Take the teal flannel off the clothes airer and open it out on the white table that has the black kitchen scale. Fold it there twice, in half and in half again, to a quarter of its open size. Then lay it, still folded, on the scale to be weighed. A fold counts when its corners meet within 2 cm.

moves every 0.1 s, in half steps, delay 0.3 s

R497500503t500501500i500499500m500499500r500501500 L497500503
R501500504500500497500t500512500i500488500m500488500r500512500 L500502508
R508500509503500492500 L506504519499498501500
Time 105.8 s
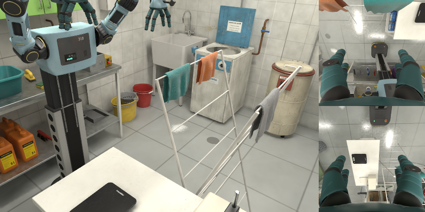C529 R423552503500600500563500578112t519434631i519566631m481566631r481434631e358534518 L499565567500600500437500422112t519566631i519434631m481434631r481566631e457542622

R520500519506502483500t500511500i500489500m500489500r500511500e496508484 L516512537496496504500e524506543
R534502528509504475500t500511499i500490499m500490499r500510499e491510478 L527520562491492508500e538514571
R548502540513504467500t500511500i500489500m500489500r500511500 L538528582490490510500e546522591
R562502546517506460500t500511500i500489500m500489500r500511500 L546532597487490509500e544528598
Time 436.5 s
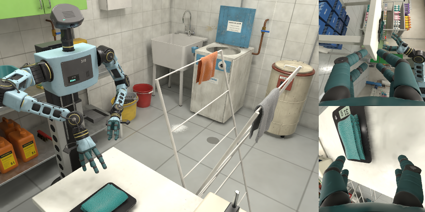C529 R434691456535586463441550563112t518434631i519566631m481566631r481434631e343616482 L438710541503518402500402482020t519518631i519482631m481482631r481518631e437683670

R482490516
R463482531503496503500
R447474543504496504500
R430466557507494507500
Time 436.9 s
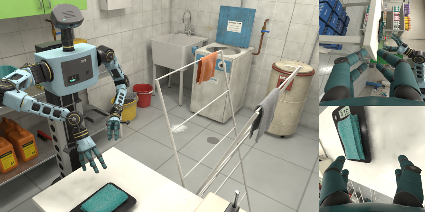C529 R433690456534587464441550563112t518434631i519566631m481566631r481434631e343616482 L438710541504517402500402483020t519518631i519482631m481482631r481518631e436684670

R421460562510494507500
R421460565510492507500
R428464558508492509500
R443474547
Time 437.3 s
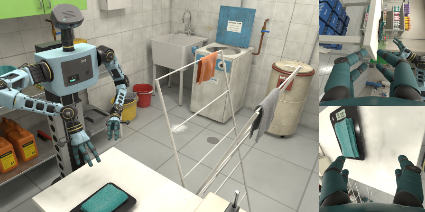C529 R424686463533588467438547563112t518434631i519566631m481566631r481434631e334615482 L438710541504517402500402483020t519518631i519482631m481482631r481518631e436684670

R462482533
R478490520503498503500
hold
hold
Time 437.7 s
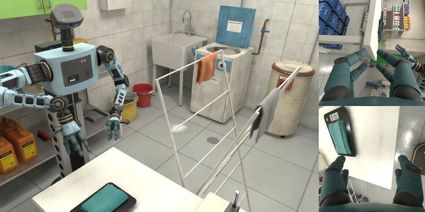C529 R413681472531590471434543562112t518434631i519566631m481566631r481434631e322617485 L438710541504517402500402483020t519518631i519482631m481482631r481518631e436684670

hold
hold
hold
hold
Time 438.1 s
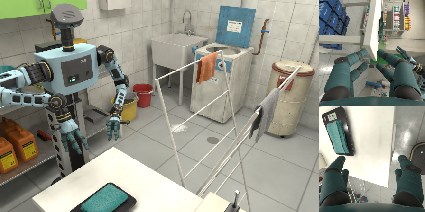C529 R411680474531591472433541562112t518434631i519566631m481566631r481434631e319618485 L438710541504517402500402483020t519518631i519482631m481482631r481518631e436684670

hold
hold
hold
hold
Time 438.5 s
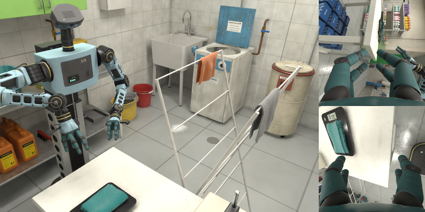C529 R411680474531591472433541562112t518434631i519566631m481566631r481434631e319618485 L438710541504517402500402483020t519518631i519482631m481482631r481518631e436684670

hold
hold
hold
hold
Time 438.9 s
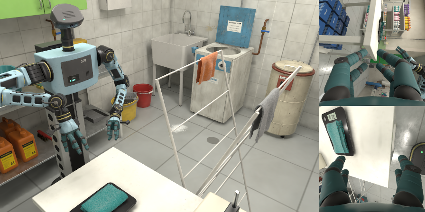C529 R411680474531591472433541562112t518434631i519566631m481566631r481434631e319618485 L438710541504517402500402483020t519518631i519482631m481482631r481518631e436684670

done
